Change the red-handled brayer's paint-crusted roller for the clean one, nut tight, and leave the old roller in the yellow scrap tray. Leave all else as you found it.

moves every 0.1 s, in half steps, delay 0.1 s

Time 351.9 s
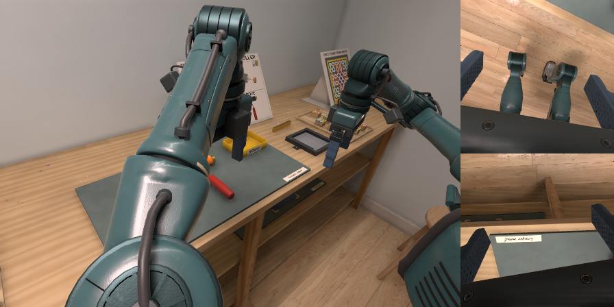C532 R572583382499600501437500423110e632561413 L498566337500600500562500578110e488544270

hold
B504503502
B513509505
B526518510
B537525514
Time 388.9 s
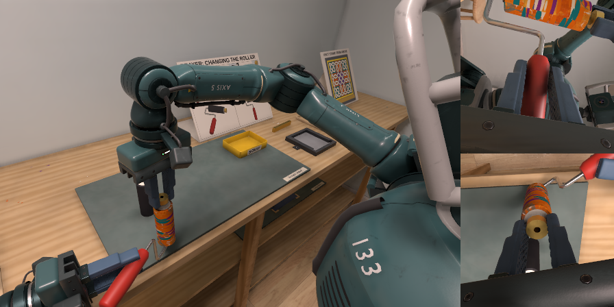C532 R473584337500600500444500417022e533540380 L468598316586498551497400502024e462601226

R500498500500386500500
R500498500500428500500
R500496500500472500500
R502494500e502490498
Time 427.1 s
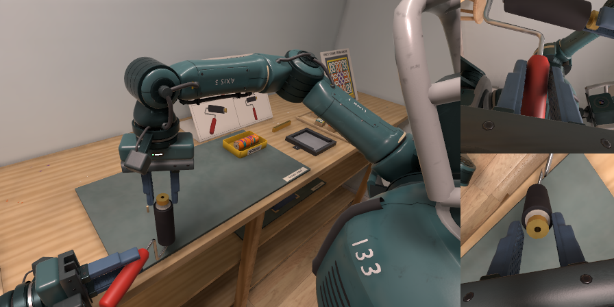C532 R474584337499600500407499462032e535535380 L467598316586498551497400502024e462601226

R500500500500382500500
R500500500500382500500
R500500500500408502479
R500500500502454502500
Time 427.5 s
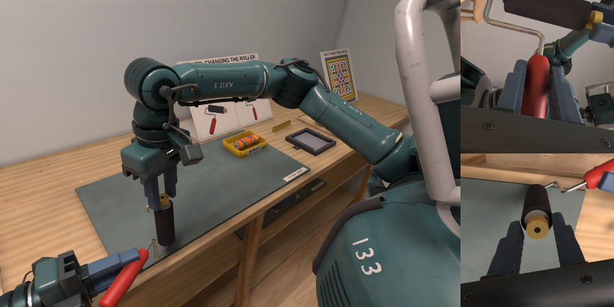C532 R474584337499600499458499409032e534539381 L468598316586498551497400502024e462601226

R500500500502488500500
hold
hold
hold
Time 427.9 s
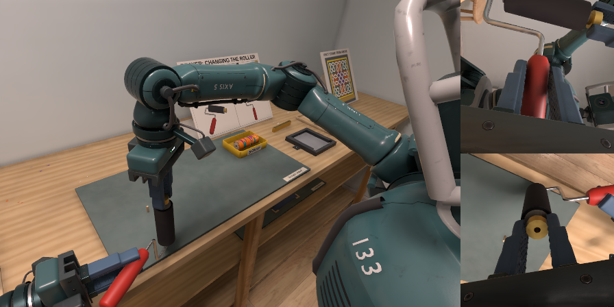C532 R474584337498600500478499403022e534539381 L468598316586498551497400502024e462601226

R500500500500526500500
R500500500498572498500e506484496
R500500500498606498500
R500500500498618498500
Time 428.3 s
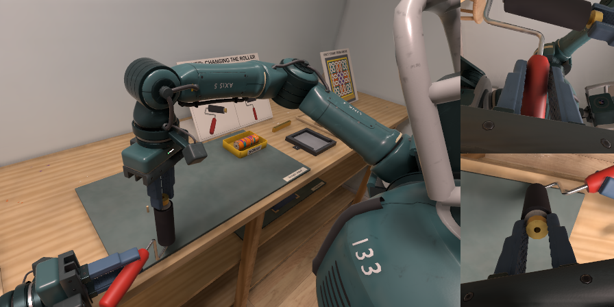C532 R474584337499600500447499416022e534538381 L468598316586498551496400502024e462601226

R500500500500620500500
R500500500500620500500
R500500500498620500500e508474492
R500500500498620500500
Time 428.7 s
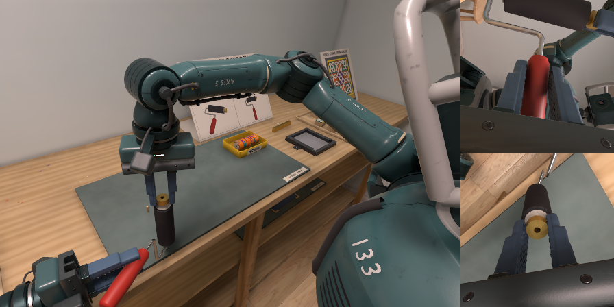C532 R474584337499600500401499486022e536534380 L468598316586498551497400502024e462601226

R500500500498620500500
R500500500498620500500
R500500500498620498500
R500500500498620498500e510472484
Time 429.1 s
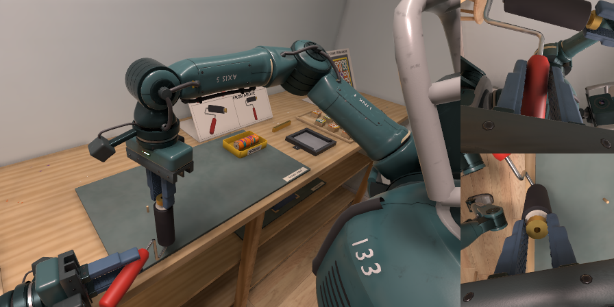C532 R474584337500600499426500567022e537529378 L468598316586498551497400502024e462601226

R500500500500620500500
R502498500500620500500
R502498500498620500500
R500500500498620498500
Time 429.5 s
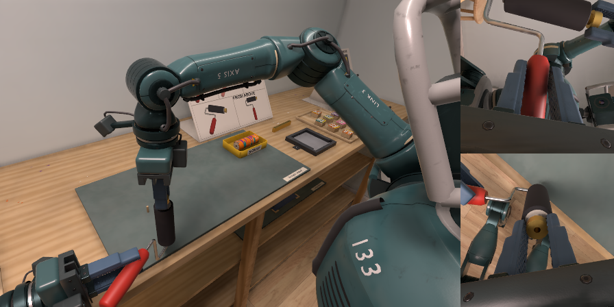C532 R474584337500600499504501600022e539523374 L468598316586498551497400502024e462601226

R500500500498620498500
R500500498498620500500e509470472
R500500500498620500500
R500498498498620500500
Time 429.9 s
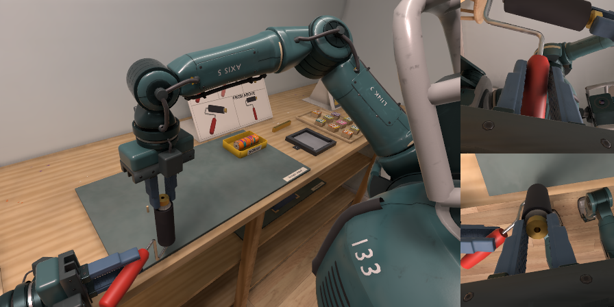C532 R473584337499600499579501561022e541518370 L468598316586499551497400502024e462601226

R500500500498620498500
R500500500498620498500
R500500500500620500500 L500498500502500498500
R500500500500620500500e509474456
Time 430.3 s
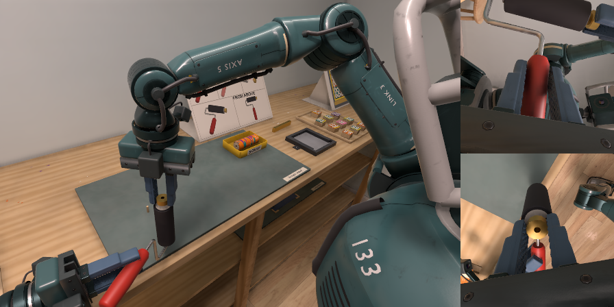C532 R473584337499600499595501468022e543512362 L468598316586498551497400502024e462602226

R500500500500594500515
R500500500500548500510
hold
hold
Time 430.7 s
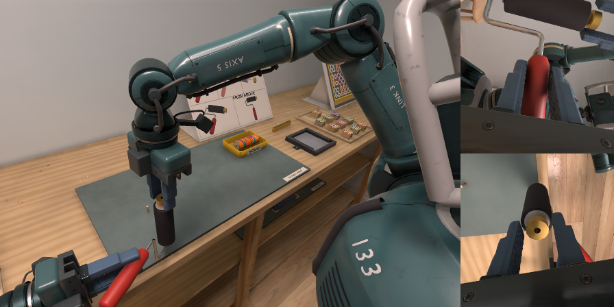C532 R474584337498600499572500431032e544509357 L468598316586498551496400502024e462602226

hold
hold
R500500500500452500500
R500500500500402500500
R500500500500380500500
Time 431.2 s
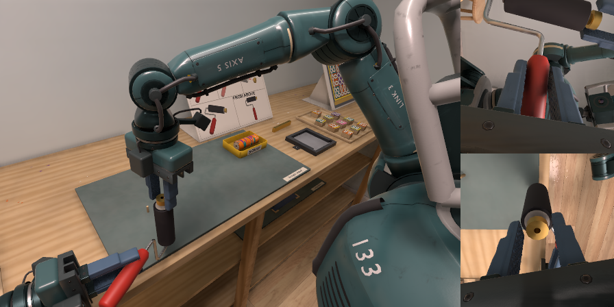C532 R474584337499600499586501449032e544510358 L468598316586498551496400502024e462602226

R500498500500380502500
R500500500502380502500
R500500500502380502500e493522528
R500500500502380500500
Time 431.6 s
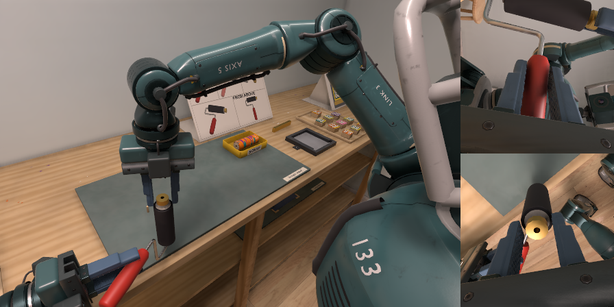C532 R473584337499600499594501534032e542515366 L468598316586498551496400502024e462602226

R500500500500380500500
R500500500500380502500
R500500500500380502500
R500500498502380502500e492522516
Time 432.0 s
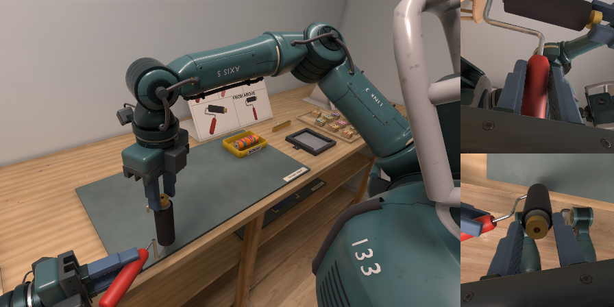C532 R473584336500600498534502594032e540521372 L467598316586498551496400502024e462602226

R500500500502380500500
R500500500502380500500
R500500500500380500500
R500500500500380502500
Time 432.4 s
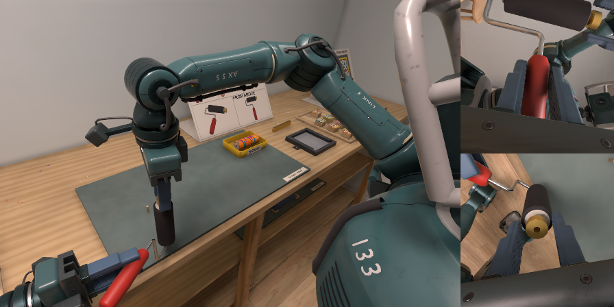C532 R473584336500600500450500586032e538526376 L468598316586498551496400502024e462602226

R500500500500380502500e494520512
R500502500500380500500
R500500498502380500500
R500500498502380502500
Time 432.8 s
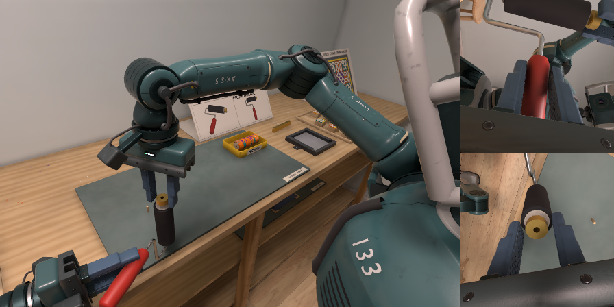C532 R473584336500600500400500506032e536533379 L467598316586498551496400502024e462602226

R500500500500380502500
R502500500500380500500e494518506
R500500500502380500500
R500500500502380502500
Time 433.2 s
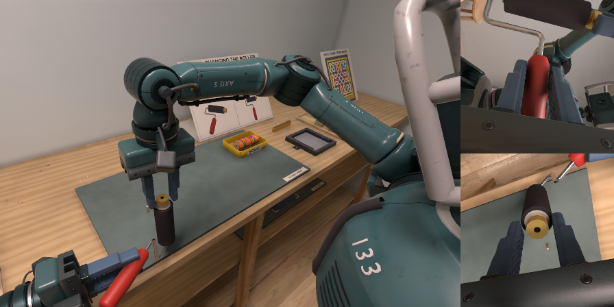C532 R474584337499600500431499427032e535537380 L468598316586498551496400502024e462601226

R500500500500388500479
R500500500500428500500
R500500498500472500500
hold
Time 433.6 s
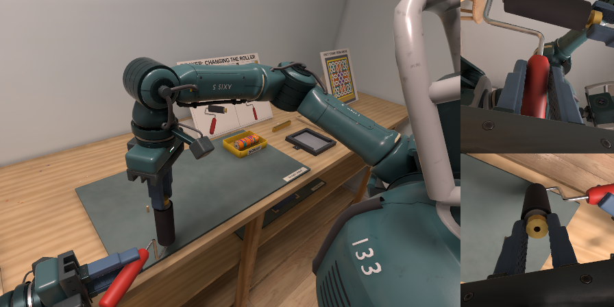C532 R473584337499600499478499403022e534540381 L467598316586498551496400502024e462601226

R500500500500508500500
R500500500500548500500
R500500500500592500500e506480496
R500500500500616498500
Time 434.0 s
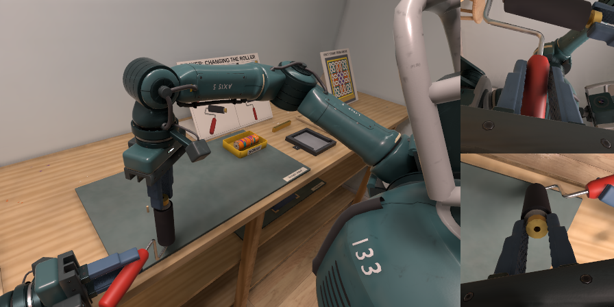C532 R473584337499600500448499415022e534538381 L467598316586498551496400502024e462601226

R500500500500620498500
R500502500498620498500
R500502500500620500500e510476494
R502500498500620500500
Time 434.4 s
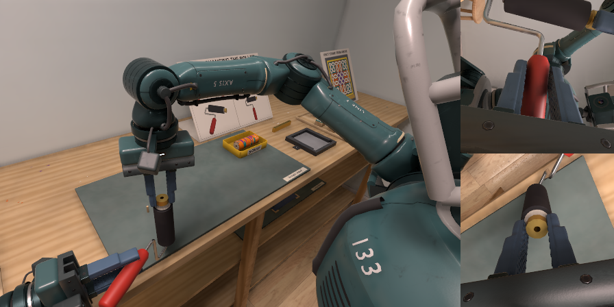C532 R473584337500600500401500486022e536534379 L467598316586498551496400502024e462602226

R502500498500620500500
R500500500498620498500
R500500500498620498500e508476488
R500500500498622500500
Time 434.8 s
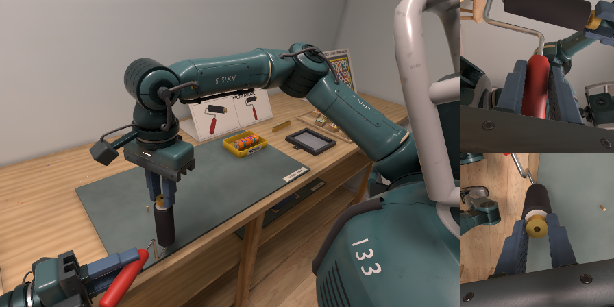C532 R474584336500600500418501558022e537530378 L467598316586498551496400502024e462601226

R500500498500620500500
R500500500498620498500
R500500500498620498500e508472482
R500500500500620500500
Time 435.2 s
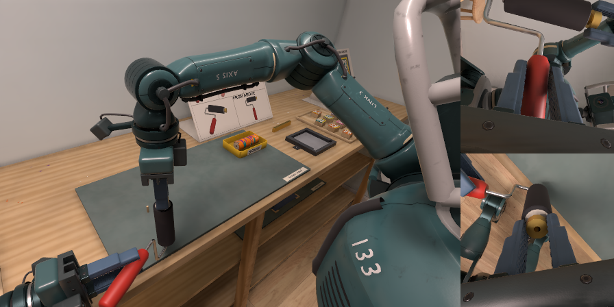C532 R473584336500600499492501600022e539525375 L467598316586498551496400502024e462602226

R500500498500620500500
R500502498498620498500
R500500500498620498500
R500500500500620500500e509472470 L502498500502500500500
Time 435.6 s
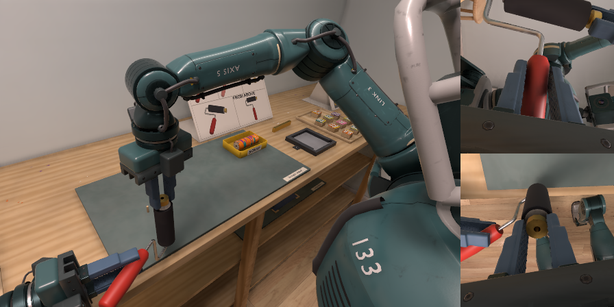C532 R473584336500600498579501562022e541518370 L467598316586498551496400502024e462601226

R500500500500620500500
R500500498500622500500
R500500500498622498500
R500500500498620500500e509474460
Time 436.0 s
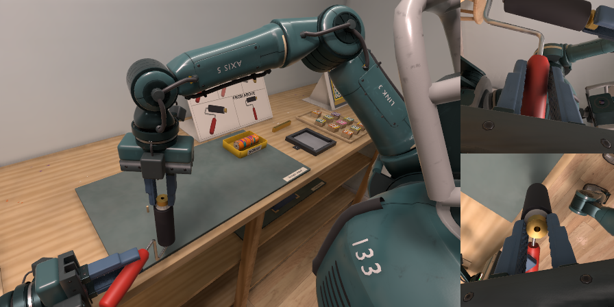C532 R473584336499600499599501489022e542514364 L468598316586498551497400502024e462601226

R500500500500610500514
R500500500500570500510 L500498500
R500500500500528500500
hold
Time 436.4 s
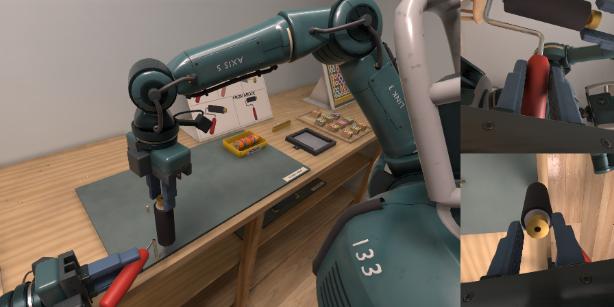C532 R473584337498600499573500432032e544510357 L468598316586498551497400502024e462602226

hold
R500500500
hold
hold
R500500500500450500500
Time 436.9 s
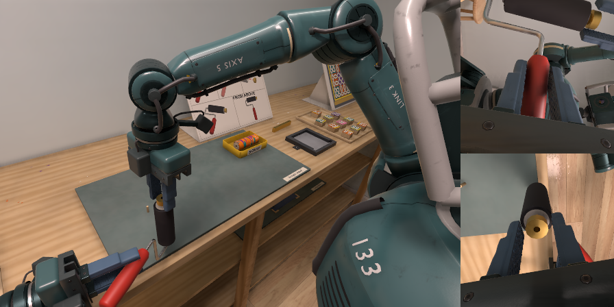C532 R473584336498600499573500432032e544510357 L468598316586498551497400502024e462602226

R500500500500402500500
R500500502500382500500
R500500500502380502500
R500500500500380502500
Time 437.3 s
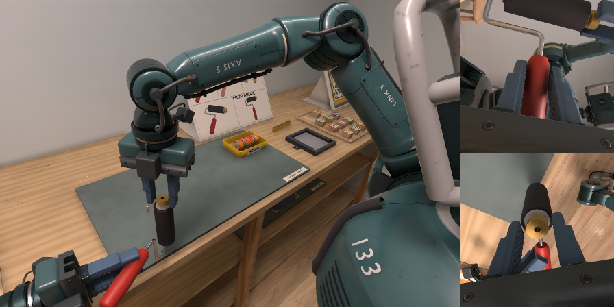C532 R473584337499600498600500491032e542513363 L468598316586498551497400502024e462602226

R500500500500380502500
R500500502500380502500e493522526
R502500500502378502500
R500500500502380502500
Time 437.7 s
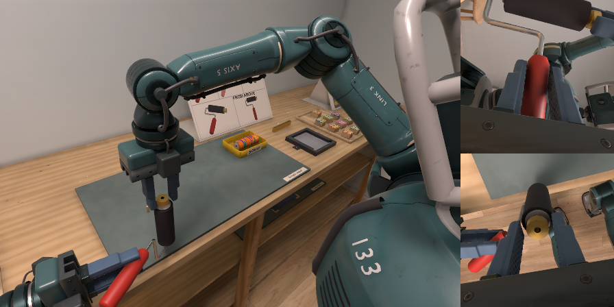C532 R473584336500600498562502578032e541519371 L468598316586498551497400502024e462601226

R500500500502380500500
R500500500500380500500
R500500498500380500500
R500500500500380502500e492522514
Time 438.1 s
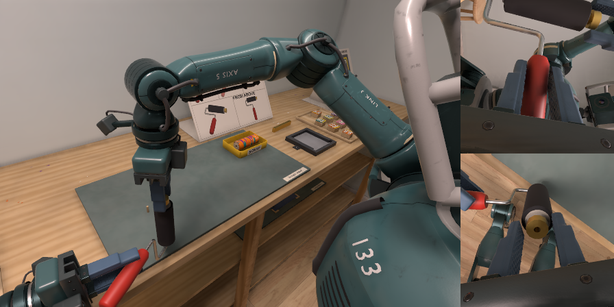C532 R473584336500600499480501598032e538526376 L468598316586498551497400502024e462601226

R500500500500380502500
R502500500500378502500
R500502500500380500500
R500500500502380500500
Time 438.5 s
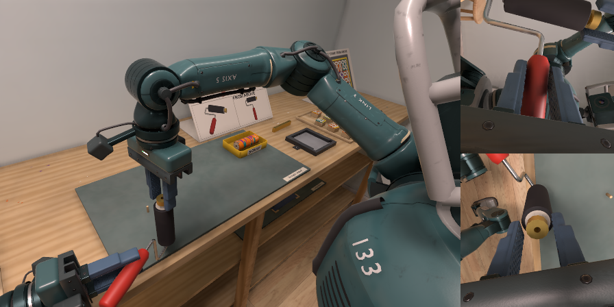C532 R474584336500600499417500556032e537529378 L468598316586498551497400502024e462601226

R500500500502380502500e494518506
R500500500500380502500
R500500500500380500500
R500500500500378500500
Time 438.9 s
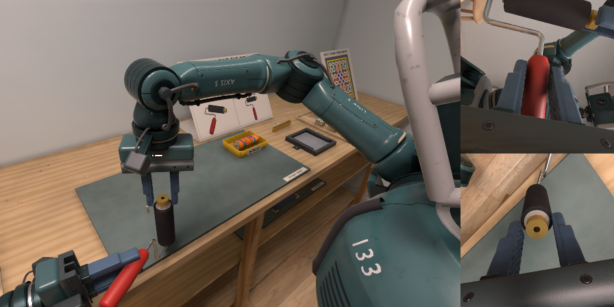C532 R474584337499600500404499473032e536534380 L468598316586498551497400502024e462602226

R500500500500378502500
R500500500502380502500e496514504
R502502500502388502479
R500500498500428500500
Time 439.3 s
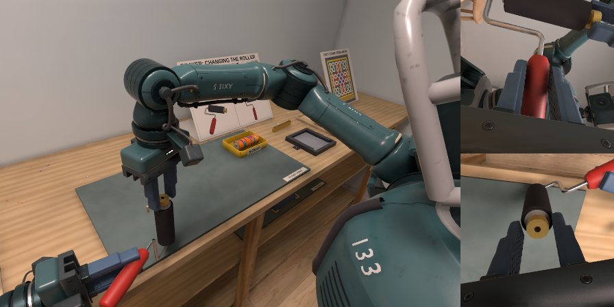C532 R474584337499600500459499409032e534539381 L468598316586498551497400502024e462602226

hold
R500500500500496500500
R500500500500508500500
R500500500500548500500
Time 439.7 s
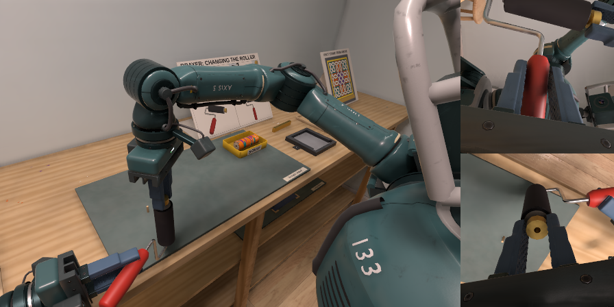C532 R474584337499600499479499402022e534540381 L468598316586498551497400502024e462601226

R500500500500594500500
R500500500500616498500e508478496
R500500502500620498500
R500500500500620498500
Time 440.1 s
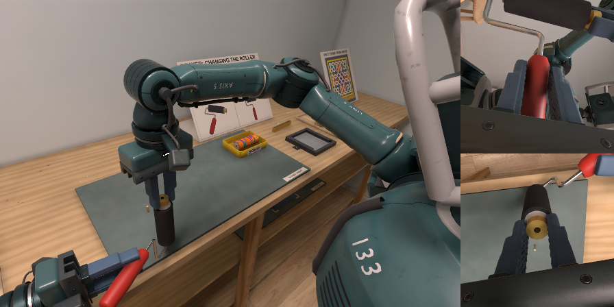C532 R474584337499600500424499435022e534538381 L468598316586498551496400502024e462601226

R502500500500620500500
R502500500500620500500
R500500500498620498500e510474490
R500500500498620498500
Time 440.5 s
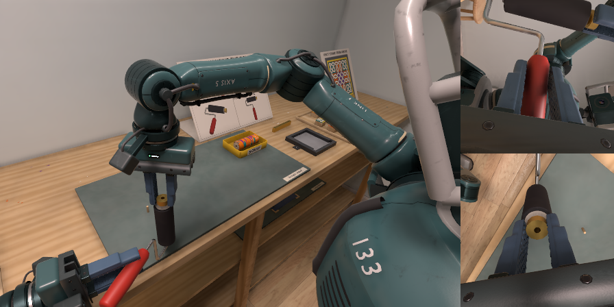C532 R474584336500600500401500517022e536533380 L468598316586498551497400502024e462601226

R500498500500620498500
R500498500500620500500
R500500500500622500500
R500500500498620498500
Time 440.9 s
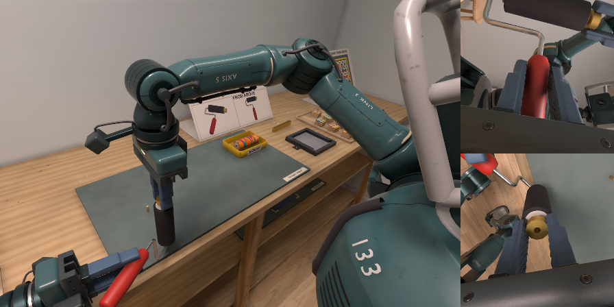C532 R473584336500600500450500587021e538528377 L468598316586498551497400502024e462602226

R500500500498620498500e510472482
R500498500498620500500
R500498500500620500500
R500498500500620498500
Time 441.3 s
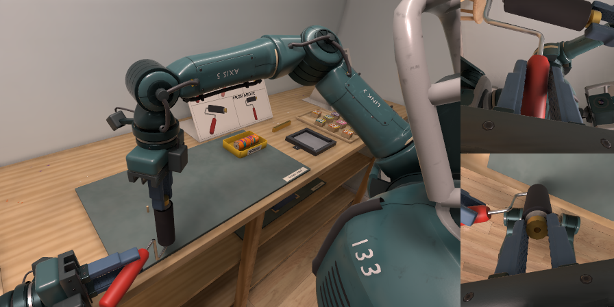C532 R473584337500600499544501590021e540521372 L468598316586498551497400502024e462602226

R500500500498620498500
R502500500498620500500e509470474
R502500500500620500500
R500498500500620498500
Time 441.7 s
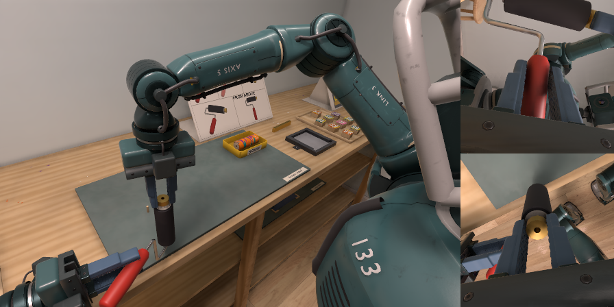C532 R473584337499600498594501533021e541517369 L468598316586498551497400502024e462601226

R500500500500620498500
R500500500500620498500
R500500500500612500514
R500500500500572500511
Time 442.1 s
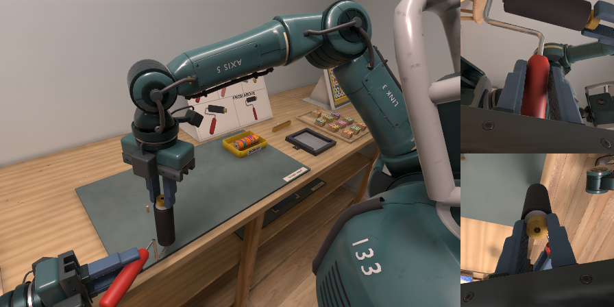C532 R473584337499600499586500450023e543512362 L468598316586498551496400502024e462601226

hold
hold
hold
hold
R500500500500452500500
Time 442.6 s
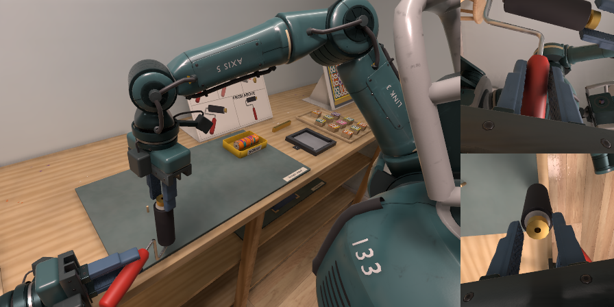C532 R473585337499600499574500433032e543510359 L468598316586498551497400502024e462601226

R500500500500402500500e495516528
R500500500500380502500
R500500500500380502500
R500500500500380500500
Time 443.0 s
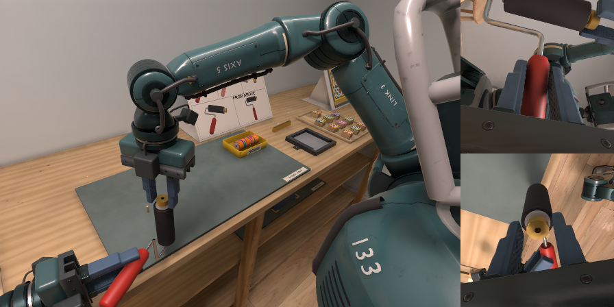C532 R473585337499600499598501482032e542513364 L468598316586498551497400502024e462601226

R500500500502380500500
R500500500500380502500
R500500500500380502500e494522524
R500500500500380502500
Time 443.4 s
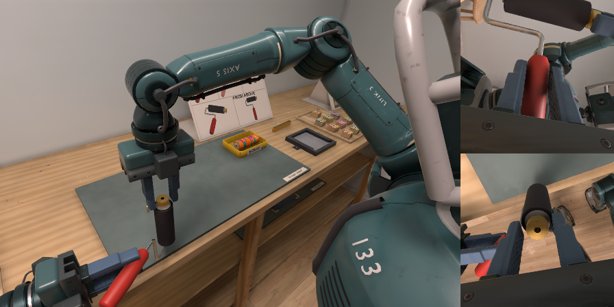C532 R473584336500600498577501564032e540519371 L468598316586498551497400502024e462601226

R500500498502380502500
R502500500502380502500
R502500500500380500500
R500500500500380500500
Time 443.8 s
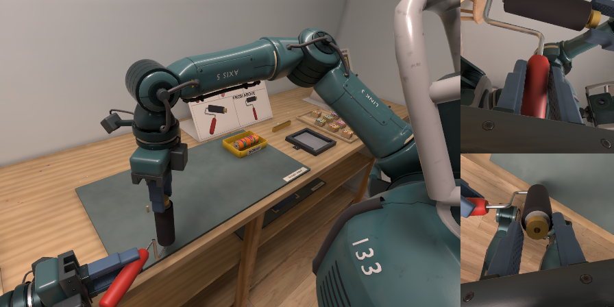C532 R474584336500600499489501599032e538526376 L468598316586498551497400502024e462601226

R500500500500380502500e494522512
R500500500500380502500
R500500500502378502500
R500500500502378502500
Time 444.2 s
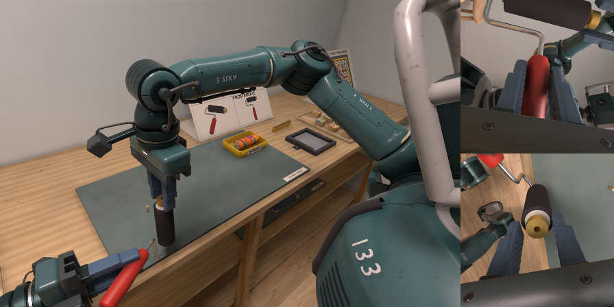C532 R474584336500600499423500564032e537530378 L468598316586498551497400502024e462602226

R500500498500380502500
R500500498500380500500e494518506
R500502500502380500500
R500500500502380502500
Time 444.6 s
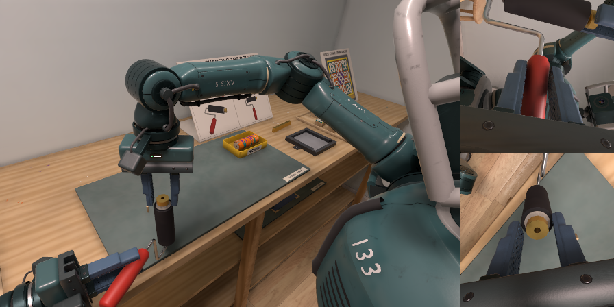C532 R474584336499600499402499482032e536535380 L468598316586498551497400502024e462602226

R502500500500378502500
R502500502500378502500
R500502500502388500479
R500500500502428500500
